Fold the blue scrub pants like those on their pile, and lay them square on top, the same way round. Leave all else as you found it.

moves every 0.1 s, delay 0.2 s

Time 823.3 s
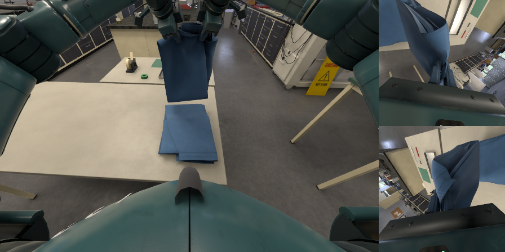C548 R511536400482574565504566425010e570512309 L489536399527572564496434575009e425519311 E500548

L500500500501500501500
hold
L500499499
hold
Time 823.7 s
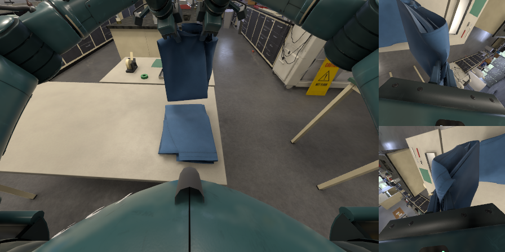C548 R511536400482574565502567426010e569513309 L489536400527571565498433575009e426520311 E500548

hold
R500499499
R500498498
hold
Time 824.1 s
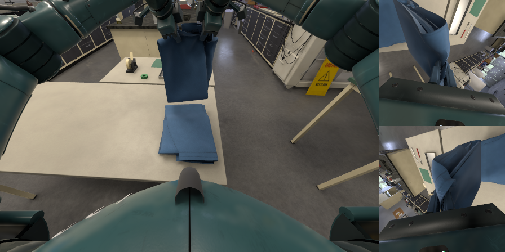C548 R511536400482574565503567426010e569513309 L489536400527571565498433574009e426520311 E500548

hold
hold
hold
hold
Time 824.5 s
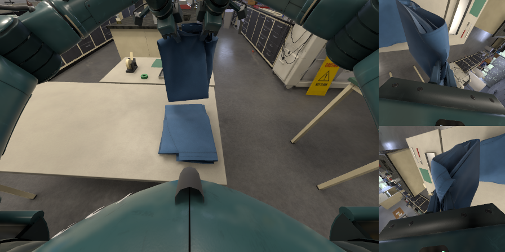C548 R511536400482574565503567426010e569512309 L489536400527571565498433574009e426520311 E500548

hold
hold
hold
hold
hold
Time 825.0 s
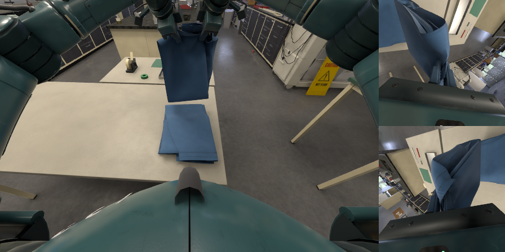C548 R511536400482574565502567426010e569512309 L489536400527571565498433574009e426520311 E500548

hold
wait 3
R499501501 L500501501500501500500
R499502502500501500500 L499502503
R498504503 L498504504
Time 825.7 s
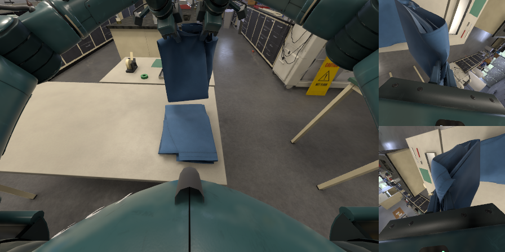C548 R511536400482574565502567426010e569512309 L489536400527571565498433574009e426520311 E500548

R498504504501501500500 L498504504501501500500
R497505504501502500500 L498505505501502500500
R497505504 L497505505
R497505505500502501500 L498505505500502500500
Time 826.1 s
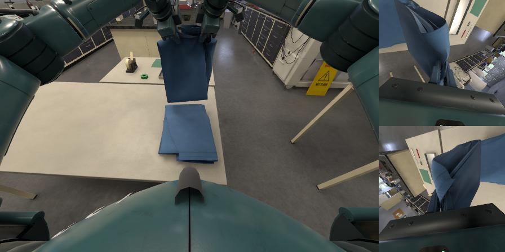C548 R511537401483574565502566425010e568513309 L488537401528571564498434575009e426521311 E500548

R498506505500502501500 L498505506
R497506505 L498506506501502500500e501499501
R497506505501502500500 L497506506501502501500e500501500
R497506505 L497505505500502500500
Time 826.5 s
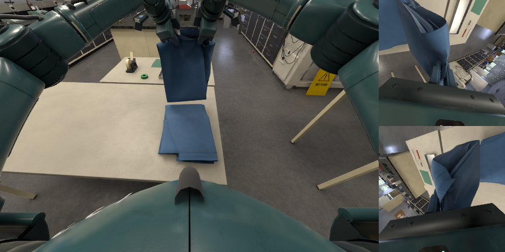C548 R509540403485574566500567425010e565515310 L487540404530571563500434575009e427523312 E500548

R497506504500502501500 L498506505500502500500
R498506505500502501500 L498506506501502500500
R498505505 L497505505
R497505504501501500500 L497504505500501500500
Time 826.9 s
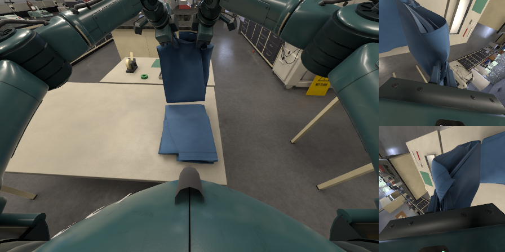C548 R508544406486574566498567426010e562516311 L486544406531571563502434575009e427524312 E500548

R498504503501502500500 L498504504500502500500
R499504503 L499504503
R499503503 L498503503
hold
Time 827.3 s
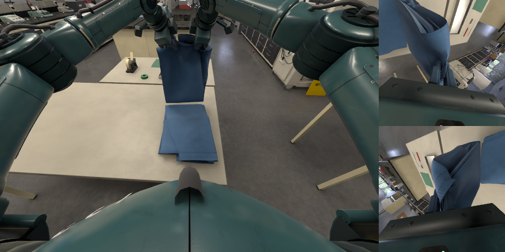C548 R507546408488573567497567426010e559518312 L485546409533571562503434575009e429526313 E500548

R499499500500501501500
hold
hold
hold
